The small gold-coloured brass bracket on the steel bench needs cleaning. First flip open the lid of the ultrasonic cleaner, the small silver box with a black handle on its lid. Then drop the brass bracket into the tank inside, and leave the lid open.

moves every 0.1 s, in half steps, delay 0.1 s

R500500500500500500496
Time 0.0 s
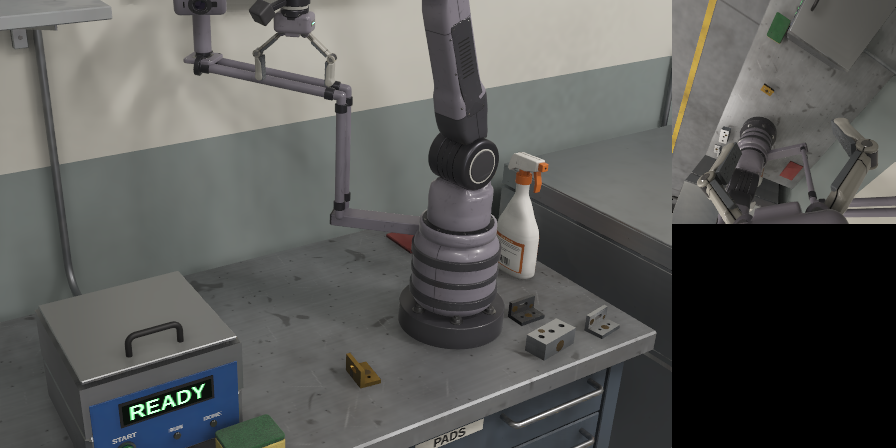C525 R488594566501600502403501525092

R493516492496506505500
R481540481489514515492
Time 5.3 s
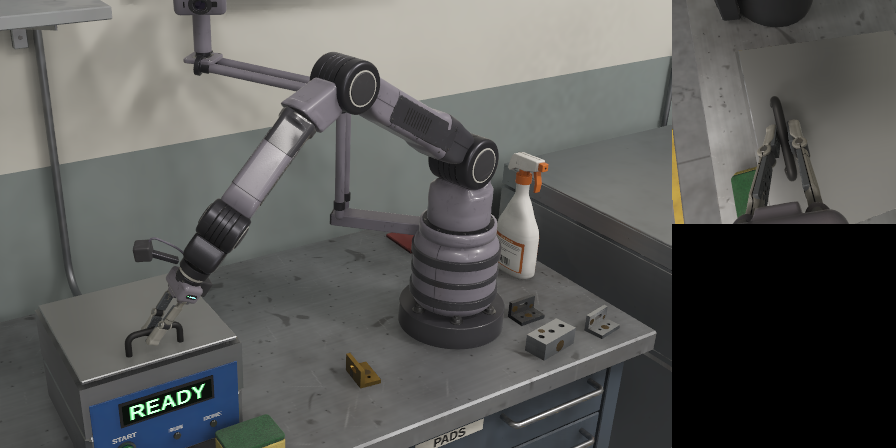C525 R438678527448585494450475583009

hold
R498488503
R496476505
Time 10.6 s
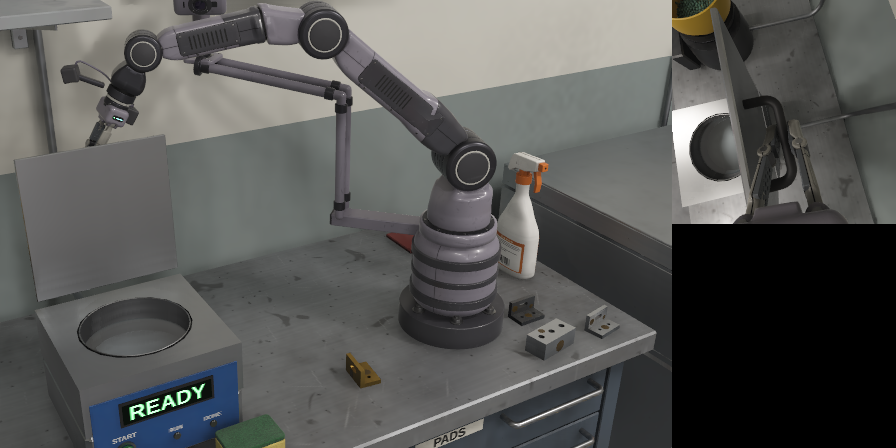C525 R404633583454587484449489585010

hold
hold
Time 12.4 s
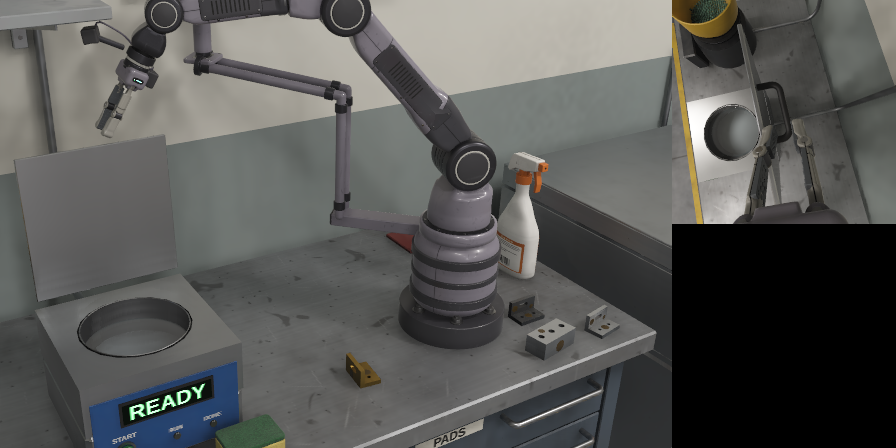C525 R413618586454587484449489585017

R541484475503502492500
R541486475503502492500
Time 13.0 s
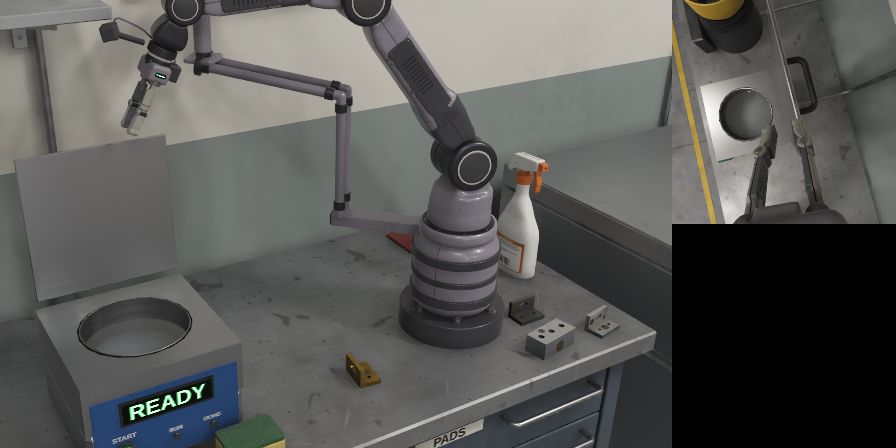C525 R426614578461591487450490586017

R565512476504502491500
R569518476504502488510
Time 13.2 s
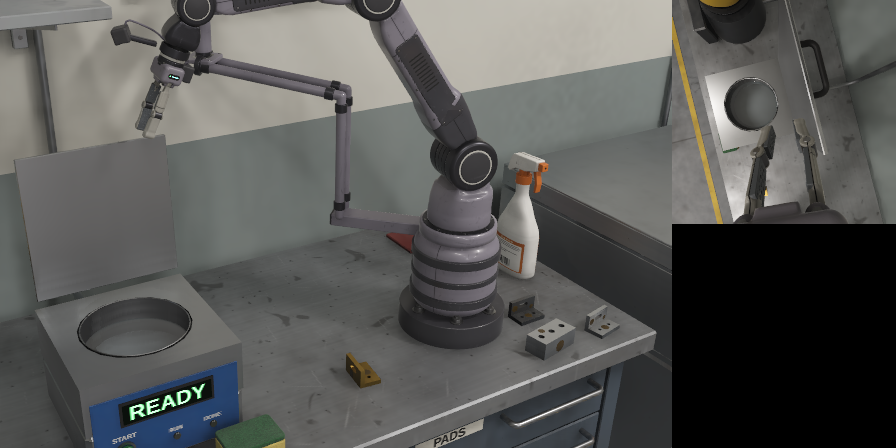C525 R432615576464593488449491586024

R574526477504502488500
R575532478505502486513
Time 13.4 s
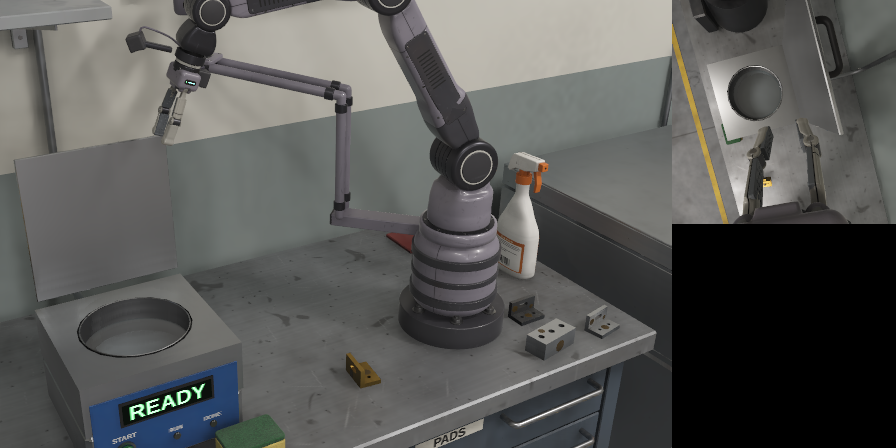C525 R440617573468594490450492586030

R577538482505502486500
R579544486505502486514
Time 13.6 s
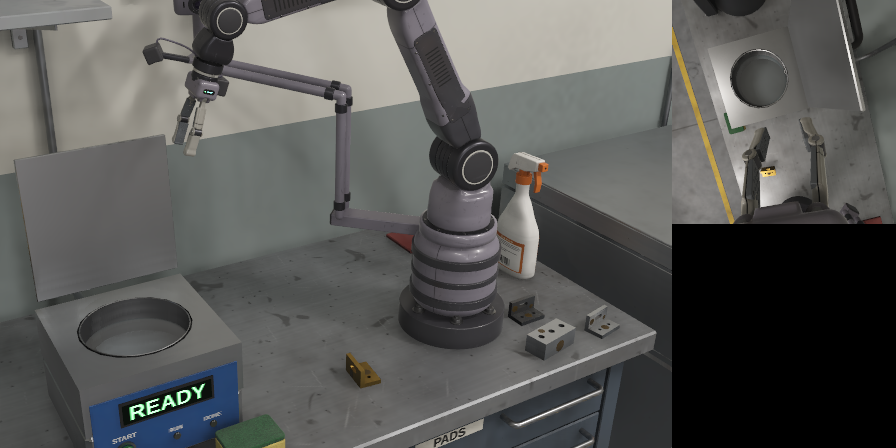C525 R448620571472596492450492586037

R579552491503502485500
R578558492505504484515
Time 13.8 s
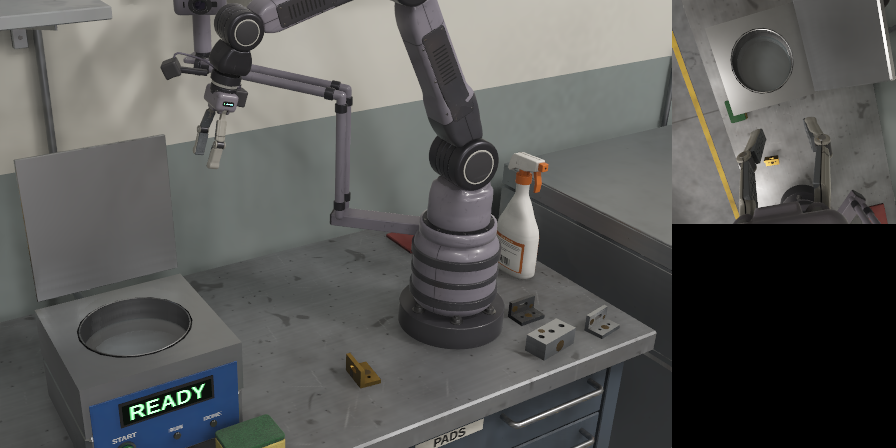C525 R457625570476597494450493587046

R578564492506504485500
R576566494506502485515
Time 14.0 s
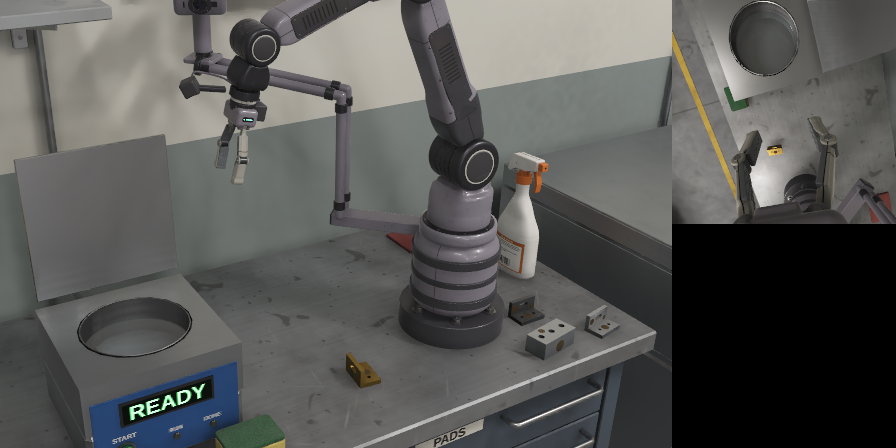C525 R465631569482598496451495587055

R572568496503502485500
R570572496503502485514
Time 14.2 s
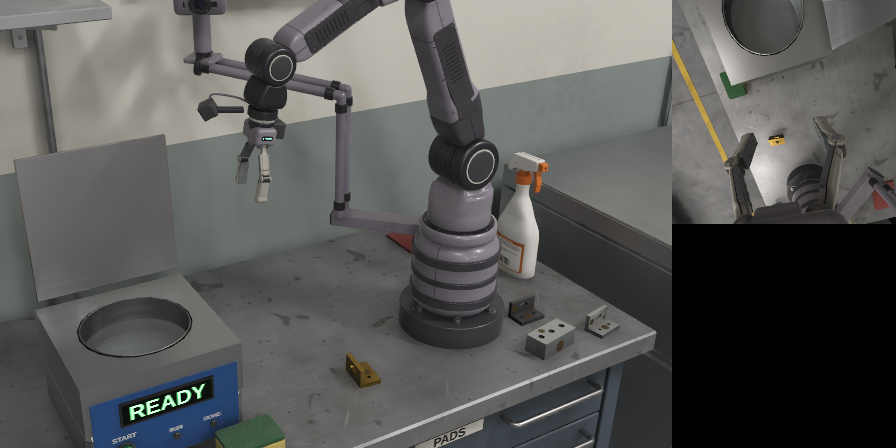C525 R473638568487599499452495587065

R566576498506502485500
R562578501506502485515
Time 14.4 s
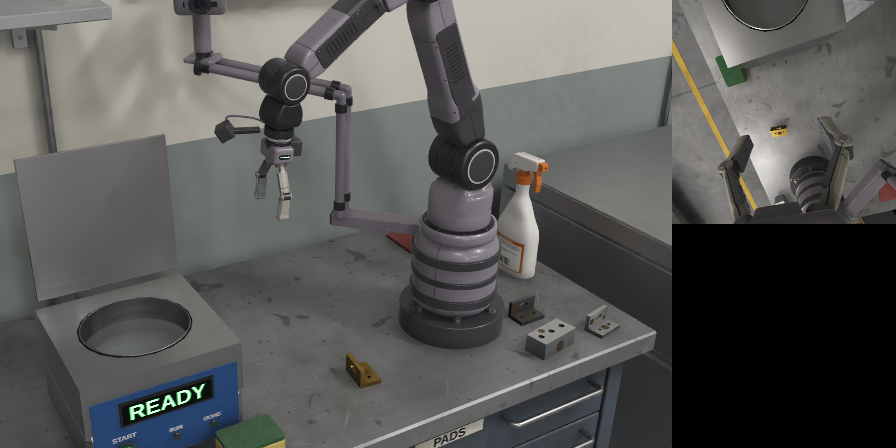C525 R481646568492600500452496588073

R556578501503502485500
R550578502503504485509
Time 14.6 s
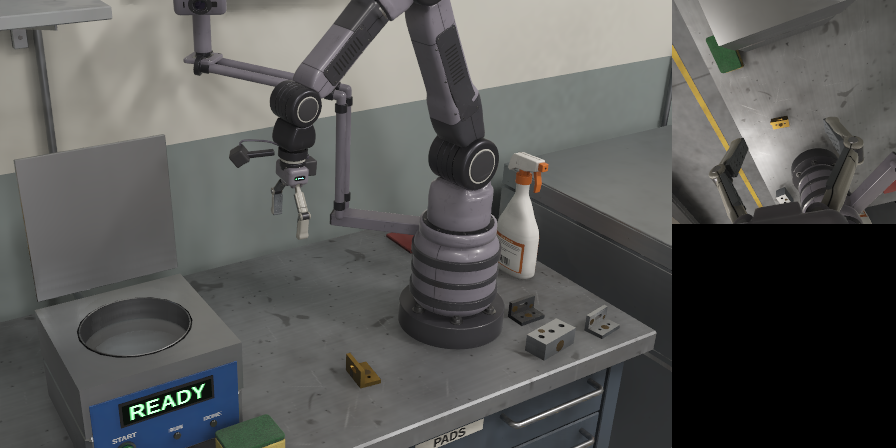C525 R488654568498600503453497588083

R545574503505504486500
R541572505505502486500
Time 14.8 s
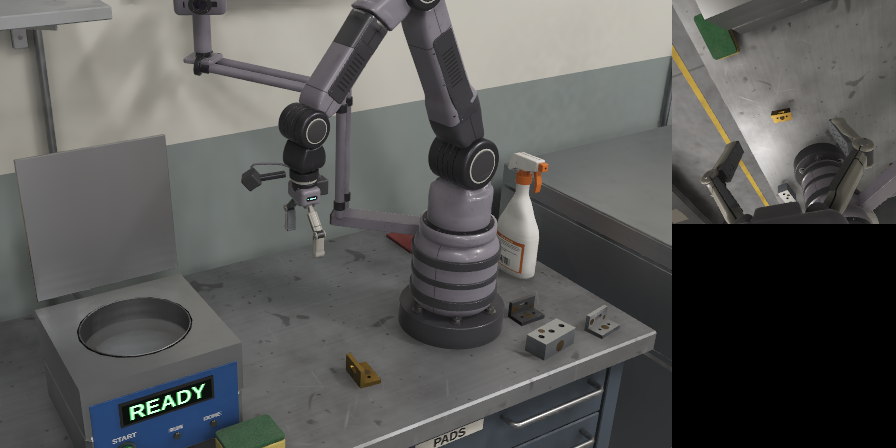C525 R493663568503600504454498589091

R538570506504500488500
R535568503504502488500
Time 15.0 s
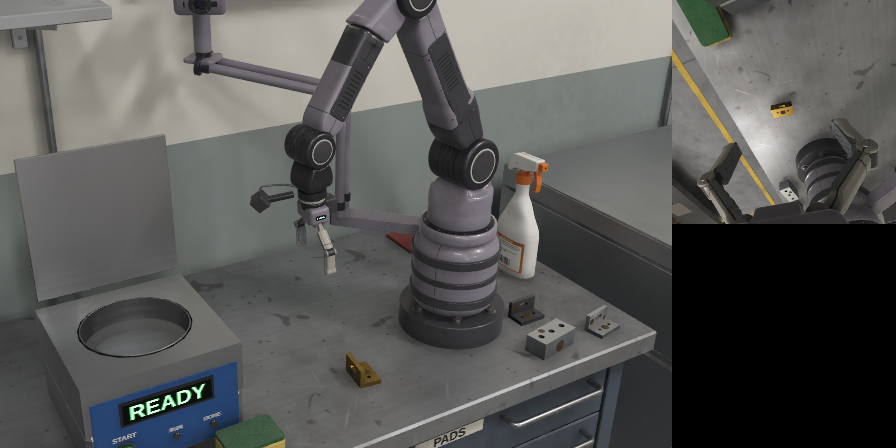C525 R498670569508599506454499589092

R532564504503502490500
R528560506504502491500
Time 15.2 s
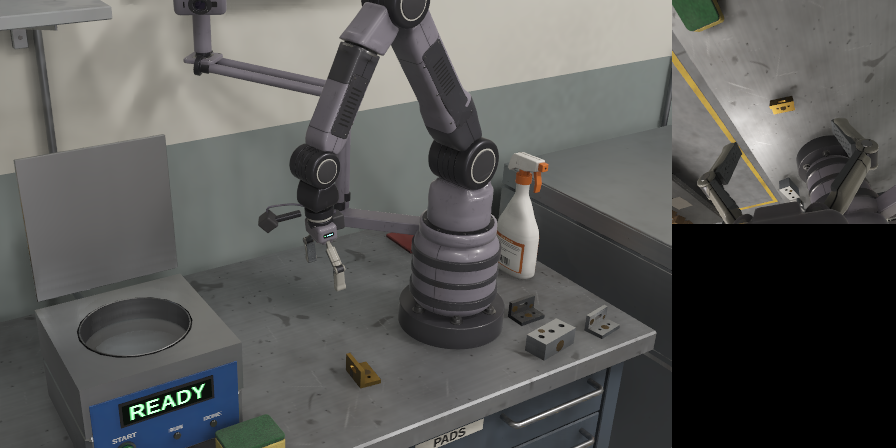C525 R502678569513599507455499589092

R524558505504502491500
R521556505502502491500
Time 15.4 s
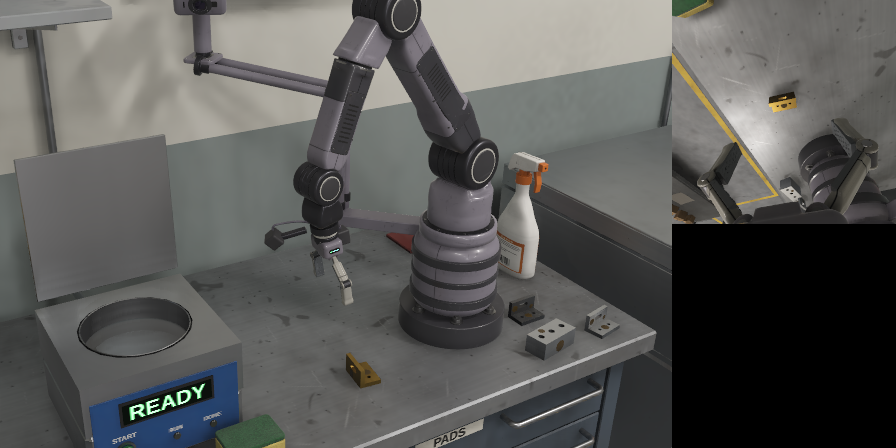C525 R505684570516598509455499590092

R519554504502502491500
R516552505503502492500
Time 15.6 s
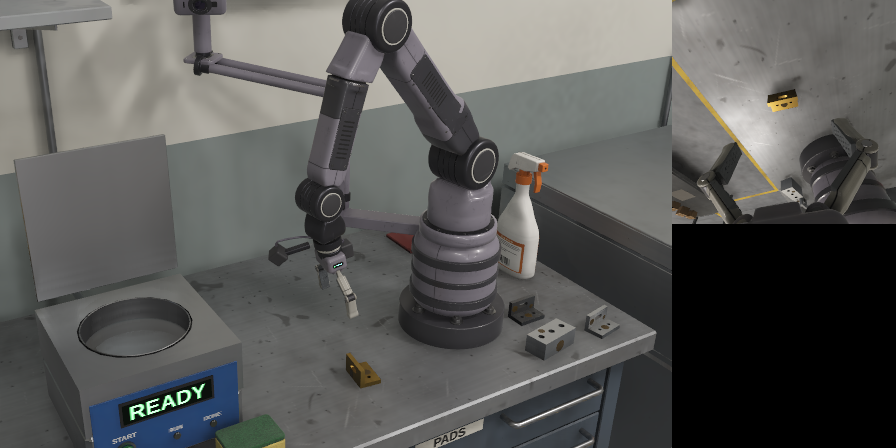C525 R507691570519598509456500590092

R514550505503500492500
R512544507502500494500
